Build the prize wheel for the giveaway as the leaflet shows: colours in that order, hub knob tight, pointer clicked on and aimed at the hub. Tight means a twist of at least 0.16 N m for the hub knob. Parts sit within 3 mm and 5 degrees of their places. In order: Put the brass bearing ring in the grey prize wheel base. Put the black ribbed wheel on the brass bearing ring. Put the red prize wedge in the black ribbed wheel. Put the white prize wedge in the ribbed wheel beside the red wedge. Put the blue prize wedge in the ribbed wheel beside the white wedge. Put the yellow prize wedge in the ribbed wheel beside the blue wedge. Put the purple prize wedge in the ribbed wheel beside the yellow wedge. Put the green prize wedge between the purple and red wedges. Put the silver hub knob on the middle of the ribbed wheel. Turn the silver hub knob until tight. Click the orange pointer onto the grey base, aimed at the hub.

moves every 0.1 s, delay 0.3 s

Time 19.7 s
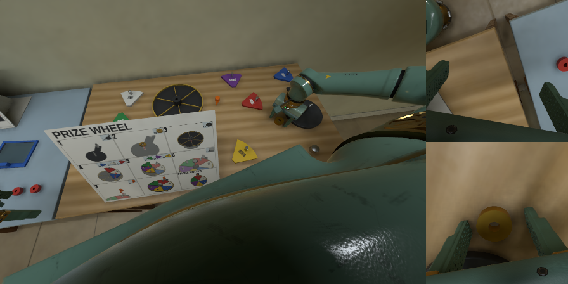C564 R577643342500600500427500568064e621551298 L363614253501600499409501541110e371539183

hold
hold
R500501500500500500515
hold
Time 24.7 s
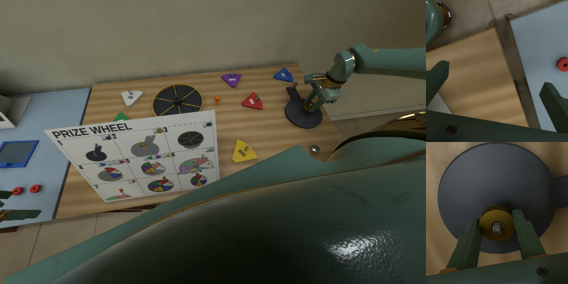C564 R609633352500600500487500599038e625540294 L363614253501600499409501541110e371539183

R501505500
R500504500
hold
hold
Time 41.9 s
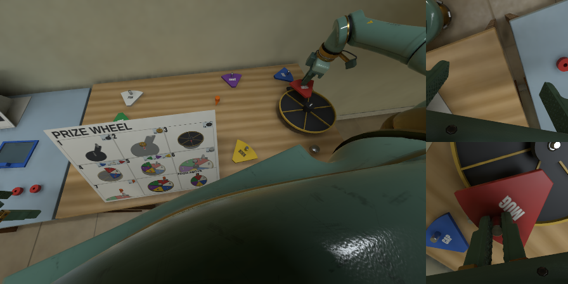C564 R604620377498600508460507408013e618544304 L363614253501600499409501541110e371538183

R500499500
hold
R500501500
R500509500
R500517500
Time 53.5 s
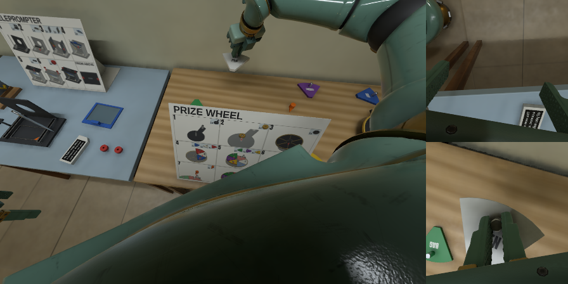C564 R524595389485591538593500537013e591539326 L363614253501600499409501541110e371539183

B498495499
B495490498
B492484496
B489479495
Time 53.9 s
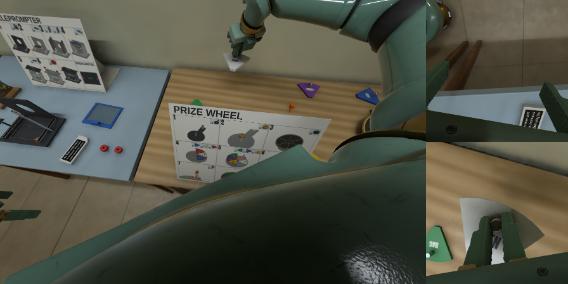C564 R524594389485591538593500537013e592539326 L363614253501600499409501541110e372539184

B487474494
B484469493
B482465492
B480462491
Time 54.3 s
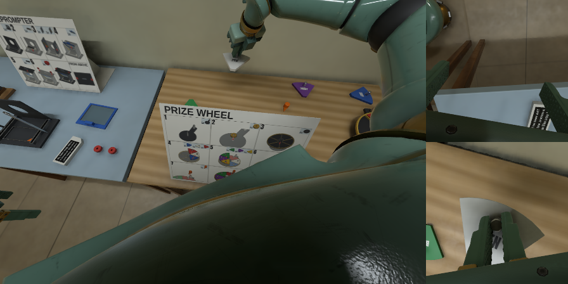C564 R524594389485591538593500537013e591539327 L363614253501600499409501541110e371539183

B479458490
B477455490
B476453490
B475452489
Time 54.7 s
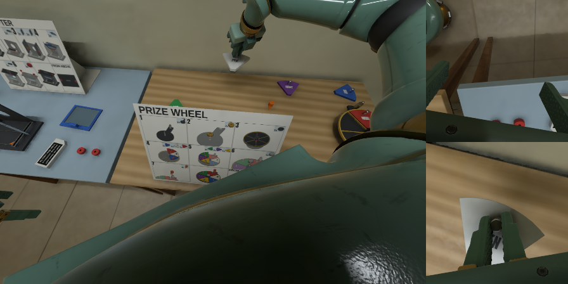C564 R524594389485591538593500537013e594539326 L363614253501600499409501541110e374539184

B475451489
B475452489
B476453489
B476453489
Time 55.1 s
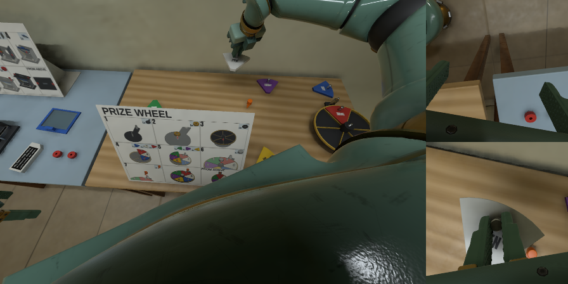C564 R524594389485591538593500537013e591539327 L363614253501600499409501541110e371539183

B477455490
B478458490
B480461491
B482464492
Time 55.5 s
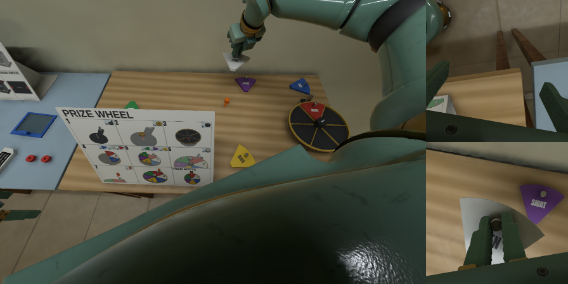C564 R524595389485591538593500537013e594539326 L363614253501600499409501541110e374539184

B484468493
B486473494
B489479495
B492484496
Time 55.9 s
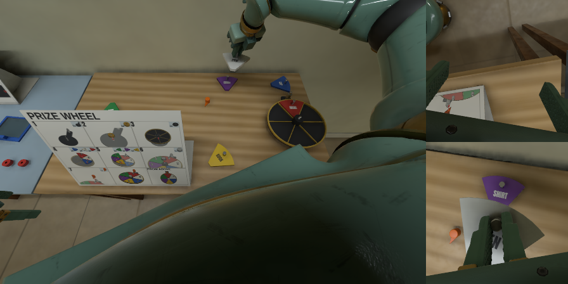C564 R524594389485591538593500537013e593539326 L363614253501600499409501541110e373539184

B494489497
B497494499
hold
hold
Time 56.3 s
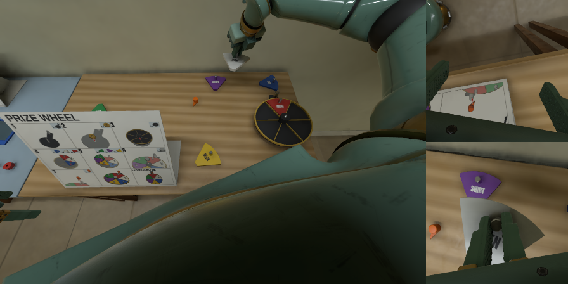C564 R524594389485591538593500537013e592539326 L363614253501600499409501541110e371539183

hold
hold
R510501494500503500500
R520504487501507500500
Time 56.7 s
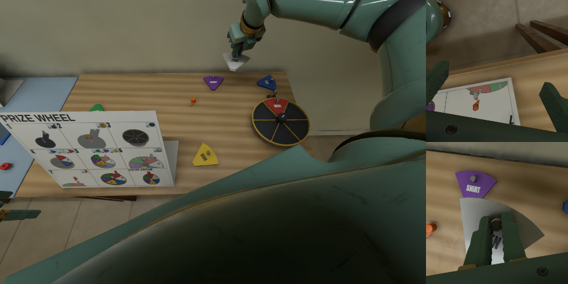C564 R524594389485591538593500537013e591539326 L363614253501600499409501541110e371539183

R534510479501511500500
R545514475501514500500
R551516473501516499500
R554517473501516499500
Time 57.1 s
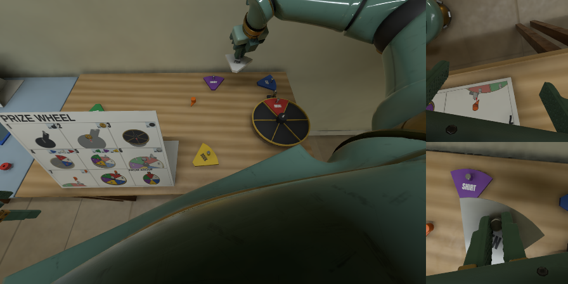C564 R530596386488591540595499531013e598539322 L363614253501600499409501541110e371539183

R554517473501516499500
R554516472501517499500
R553514472501517498500
R552513472501516498500
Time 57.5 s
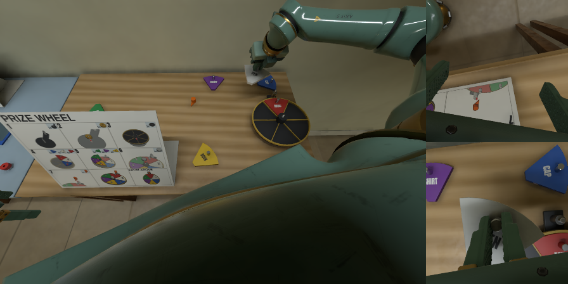C564 R551603375498590543600498508013e614540309 L363614253501600499409501541110e371539183

R551512472501516499500
R552511473501517499500
R550514473501518498500
R544518475500517498500
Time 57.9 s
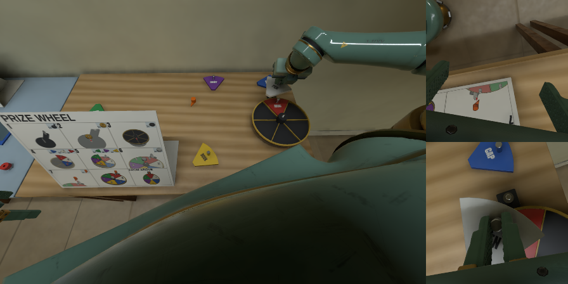C564 R573609363510589544599497484013e624538295 L363614253501600499409501541110e371539183

R530520482500511499500
R517519489
R507512495
hold
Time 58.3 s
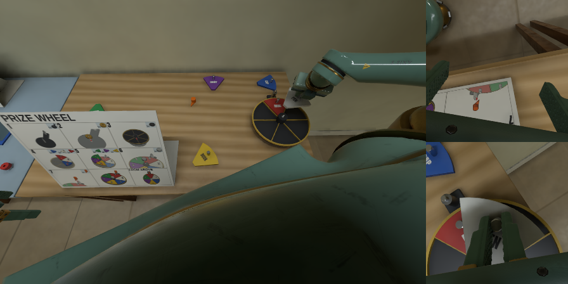C564 R593616352522588541592495460013e629535285 L363614253501600499409501541110e371539183

hold
hold
R500509500
R500518500
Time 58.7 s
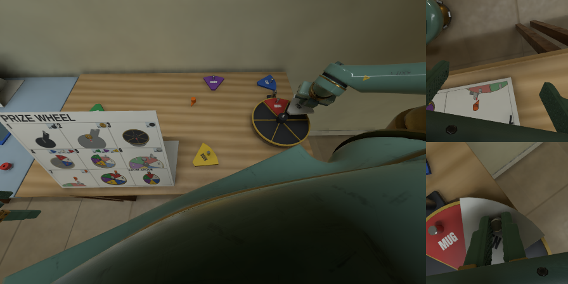C564 R596620350523588541591495459013e629535285 L363614253501600499409501541110e371539183

R500520500
R501516499
R500510499500500501500
R499506498499500502500
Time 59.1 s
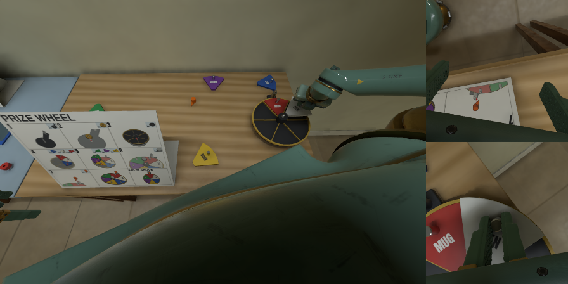C564 R596626350523588541591495459013e628537288 L363614253501600499409501541110e371539183

R499505498497500504500
R500506500496500506500
R500504500497500505500
R500501500
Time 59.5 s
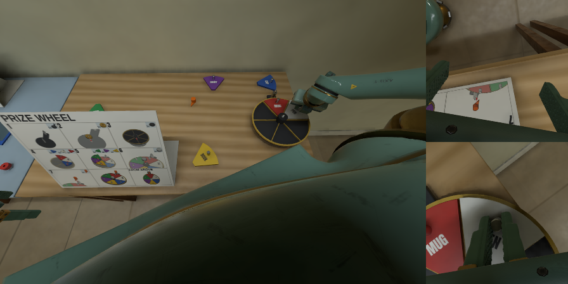C564 R596630350520590539591497459013e627537289 L363614253501600499409501541110e371539183

hold
hold
R500499500500500500514
R500500500500500500512
hold
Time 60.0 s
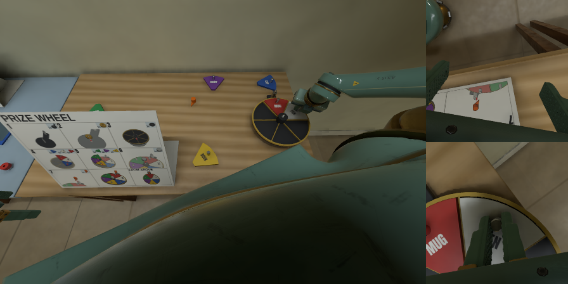C564 R596631350517591537591500459013e628537289 L363614253501600499409501541110e371539183

hold
R501493500
R501483500
R499474507
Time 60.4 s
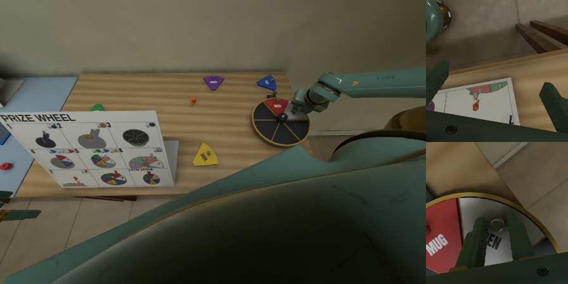C564 R596631350517591537591500459025e627537289 L363614253501600499409501541110e371539183

R493469520499502501500
R488473536498505501513
R484486548497507501500
R482495555496508502500
